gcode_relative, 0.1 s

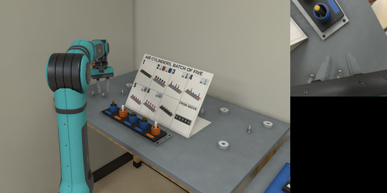R 306 545 87, 0 -13 -99, -100 0 0, 34. Base. Camera 12 -708 664, 35 83 -43, 92 -39 1

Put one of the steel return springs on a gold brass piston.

G91 G1 X-4.8 Y22.6 Z-5.2 A1.3 B0.1 C-0.1 S33.7
